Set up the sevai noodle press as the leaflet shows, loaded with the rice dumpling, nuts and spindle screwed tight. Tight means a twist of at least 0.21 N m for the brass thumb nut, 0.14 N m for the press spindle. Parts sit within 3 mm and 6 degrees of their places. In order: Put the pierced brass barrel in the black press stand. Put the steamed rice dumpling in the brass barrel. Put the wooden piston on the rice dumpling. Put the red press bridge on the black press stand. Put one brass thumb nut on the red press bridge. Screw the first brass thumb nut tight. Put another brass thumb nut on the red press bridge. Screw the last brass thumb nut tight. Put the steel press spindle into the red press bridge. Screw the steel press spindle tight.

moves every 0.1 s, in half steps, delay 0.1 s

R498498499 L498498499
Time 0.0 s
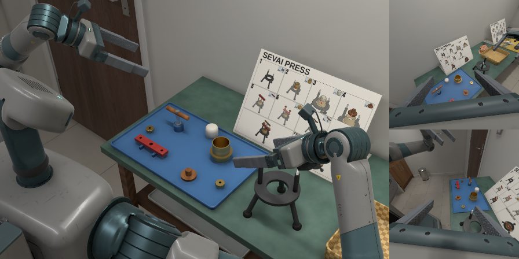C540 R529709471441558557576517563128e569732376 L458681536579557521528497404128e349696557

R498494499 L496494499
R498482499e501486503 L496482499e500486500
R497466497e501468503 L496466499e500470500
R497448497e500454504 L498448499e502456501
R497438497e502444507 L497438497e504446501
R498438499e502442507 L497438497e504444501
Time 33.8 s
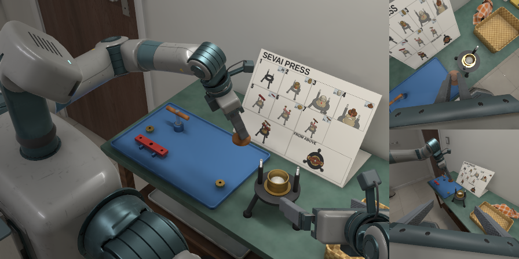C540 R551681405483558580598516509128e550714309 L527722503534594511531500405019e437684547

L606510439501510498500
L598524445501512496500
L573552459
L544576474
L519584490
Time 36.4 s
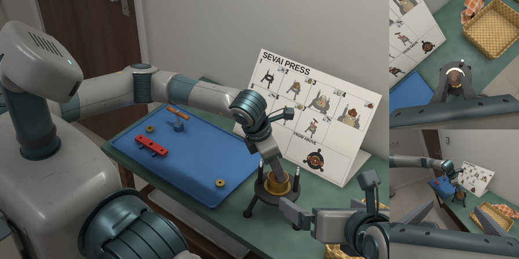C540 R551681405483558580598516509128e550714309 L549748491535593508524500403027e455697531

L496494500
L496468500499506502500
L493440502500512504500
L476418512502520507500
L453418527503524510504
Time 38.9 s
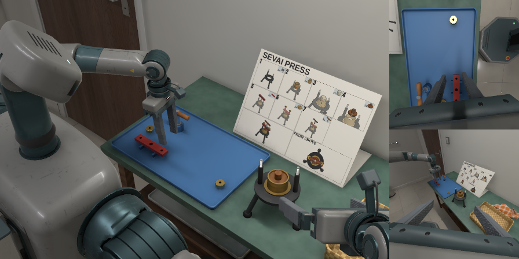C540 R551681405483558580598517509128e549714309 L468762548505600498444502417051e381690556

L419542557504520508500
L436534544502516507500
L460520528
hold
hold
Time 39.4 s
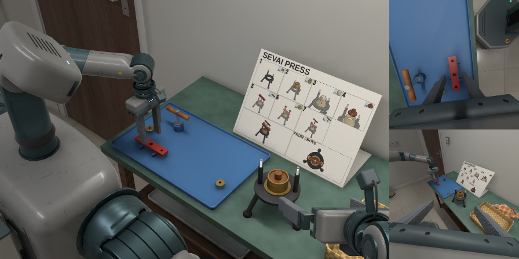C540 R551681405483558580598516509128e550714309 L453770559500600500434500425054e370689555

hold
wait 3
L501500498
hold
hold
hold
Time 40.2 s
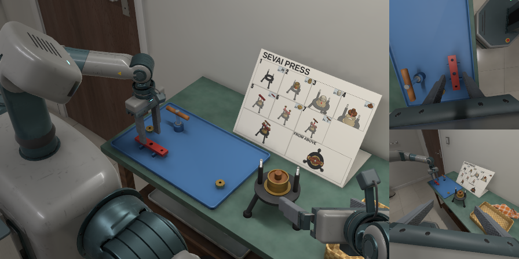C540 R551681405483558580598516509128e550714309 L453770559500600500434500425054e369689555

L499516497
L499532497500502500500
L499542497
L499540497
L499534497
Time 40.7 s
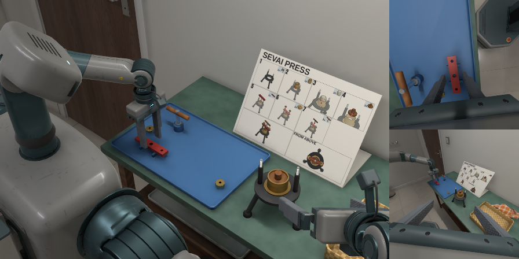C540 R551681405483558580598516509128e550714309 L454775558500600500434500425054e370691555

L499526497
L498516499
L498508499
hold
L498500499501500498465
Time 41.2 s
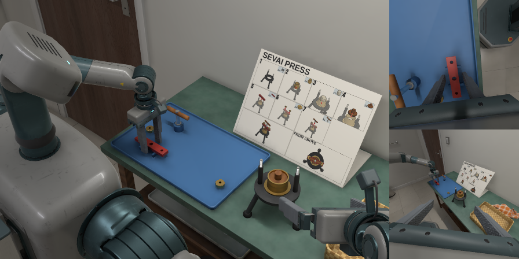C540 R551681405483558580598516509128e550714309 L454780558500600500434500425054e371693554

hold
hold
hold
L498494499
L501474498
L503450497
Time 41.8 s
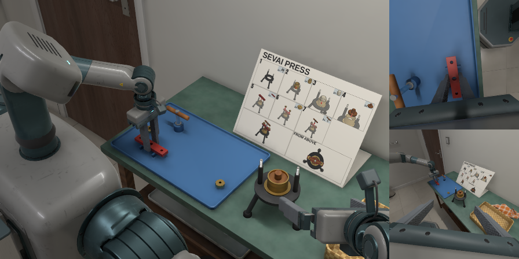C540 R551681405483558580598516509128e550714309 L453780558500600500434500425028e370693554

L507430494
L508426490
L507446492
hold
hold
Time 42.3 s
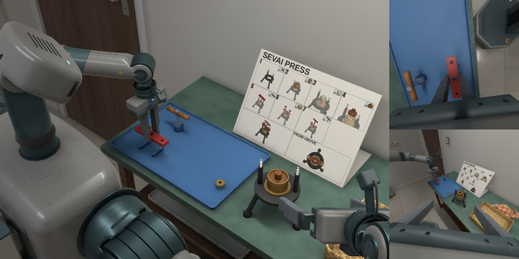C540 R551681405483558580598516509128e550714309 L455768557500600500434500425028e370689555

hold
L498496499
hold
L507490492500498500500
L527480480500496500500
L551468461500494500500e554494510
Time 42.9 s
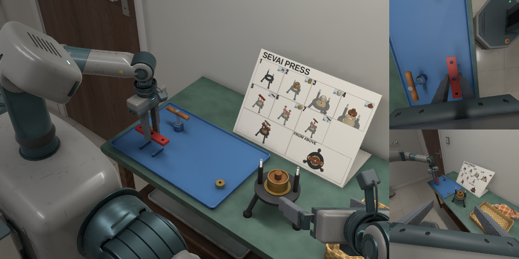C540 R551681405483558580598516509128e550714309 L456767557500600500434500425028e371689555

L574456446500492500500
L587446434500490500500
L595440429500490500500
L598440428500488500500
L597440430500488500500
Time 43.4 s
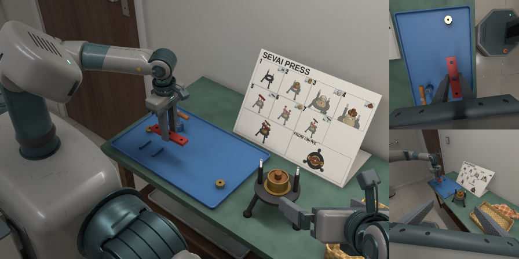C540 R551681405483558580598516509128e550714309 L473757545500600500439500421028e386688557

L597442430500488500500
L595442429500490500500
L595440429500490500500
L595440429500490500500
L598440428501488498500
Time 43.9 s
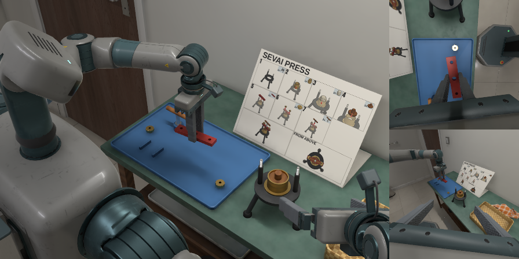C540 R551681405483558580598516509128e550714309 L494745529499600500446500416028e411686556

L597442430501488498500
L598444428501488498500
L598450428501490498500
L598458426501490498500
L598468428501488498500
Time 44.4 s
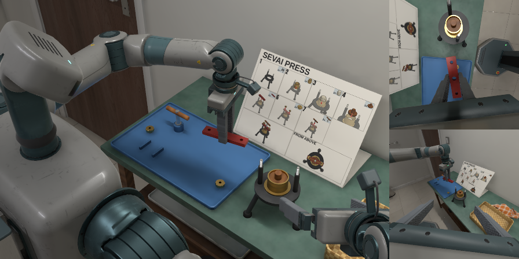C540 R551681405483558580598516509128e550714309 L515734514500600500453500411028e436681548

L595476429501488498500
L592486432501490498500
L589496433501490498500
L588502437501490498500
L582508441501490498500
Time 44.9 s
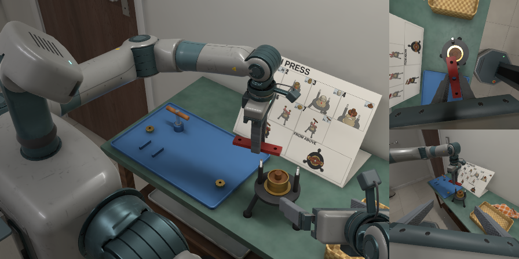C540 R551681405483558580598516509128e550714309 L536731499499600500461500408028e458677535

L571510448
L551508461501496498500
hold
L507498492499498497500
hold
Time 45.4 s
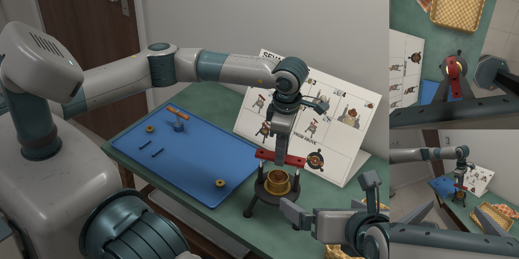C540 R551681405483558580598517509128e550714309 L549733490500600501465501406028e470677522

hold
hold
L498508499
L496516499
L496522500
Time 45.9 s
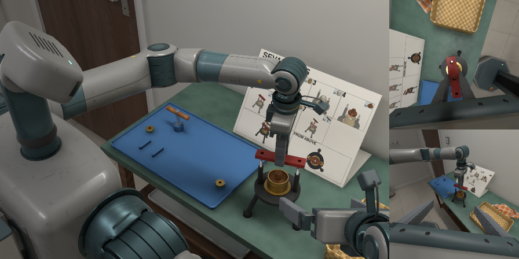C540 R551681405483558580598516509128e550714309 L549734490500600500465500406028e470677523

L496520500500500500500
L496522500
L496526500
L498528499
L497528501
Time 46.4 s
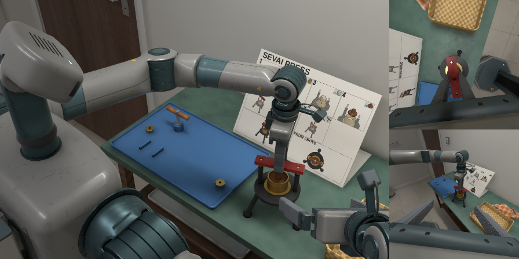C540 R551681405483558580598516509128e550714309 L548740490500600500465500406028e470680522

L498518499
hold
hold
hold
L496500500500500500514
L496500500500500500508
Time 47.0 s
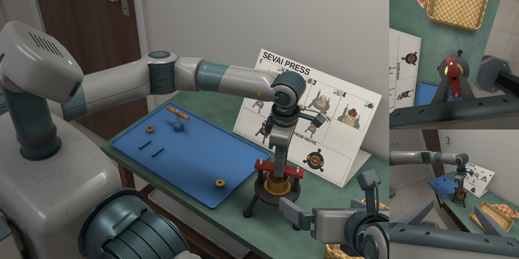C540 R551681405483558580598516509128e550714309 L549743490500600500465500406028e470682522

hold
hold
L496484500500494500500
L492458504500486500500
L476440519500474500500
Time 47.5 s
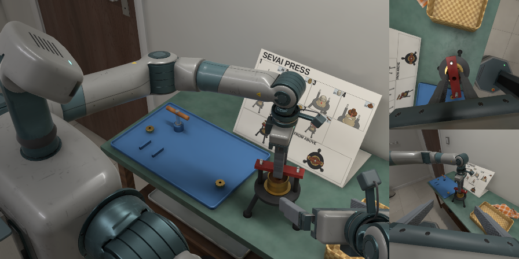C540 R551681405483558580598517509128e550714309 L548743490500600500466500406036e470682522

L452436544500466500505
L426444566500458500503
L410456580500456500500e419464579
L404468586500456500500e410464580
L400480589500458500500e404478575
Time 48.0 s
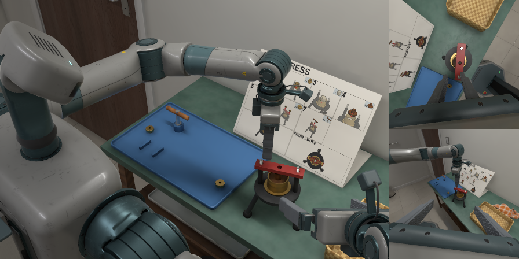C540 R551681405483557580598517509128e550714309 L538732499500600500490500400039e460677533

L401496587497458501503
L404508584497458501500
L408522581499456502504
L410530580499456502500
L413538578499458502500
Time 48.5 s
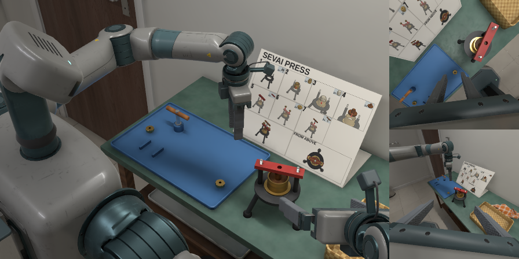C540 R551681405483557580598517509128e550714309 L518731518501600500522500402043e439676547

L414542576500460500500
L414546576500460500503
L414548575502460501500
L414548576502460501500
L416550575500460500500
